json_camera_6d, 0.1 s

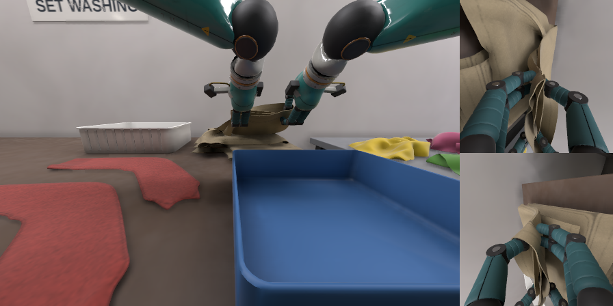R 167 -109 452, -6 30 95, 3 95 -30, 0, tips 0 -7 143, 12 8 145, -12 7 144. L 24 -103 445, -4 31 95, -2 -95 31, 1, tips 0 10 144, 12 -8 145, -12 -8 145. Base. Head 0 15. Camera 124, 0 -97 -26
{"right": {"position": [0.167, -0.109, 0.452], "rotation": [0.998, -0.010, 0.062, 0.028, 0.953, -0.301], "gripper": 0.000, "thumb": [0.000, -0.007, 0.143], "index": [0.012, 0.008, 0.145], "middle": [-0.012, 0.007, 0.144]}, "left": {"position": [0.024, -0.103, 0.445], "rotation": [-0.999, 0.009, -0.043, -0.021, -0.951, 0.309], "gripper": 0.001, "thumb": [0.000, 0.010, 0.144], "index": [0.012, -0.008, 0.145], "middle": [-0.012, -0.008, 0.145]}, "base": [0.000, 0.000, 0.000], "head": [0.001, 0.263]}

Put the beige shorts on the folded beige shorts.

{"right": {"position": [0.168, -0.092, 0.444], "rotation": [0.998, -0.014, 0.061, 0.033, 0.948, -0.317], "gripper": 0.000, "thumb": [0.000, 0.010, 0.134], "index": [0.012, -0.005, 0.139], "middle": [-0.012, -0.005, 0.138]}, "left": {"position": [0.024, -0.087, 0.437], "rotation": [-0.999, 0.008, -0.044, -0.022, -0.945, 0.325], "gripper": 0.000, "thumb": [0.000, -0.008, 0.134], "index": [0.012, 0.005, 0.139], "middle": [-0.012, 0.006, 0.138]}, "base": [0.000, 0.000, 0.000], "head": [0.001, 0.263]}
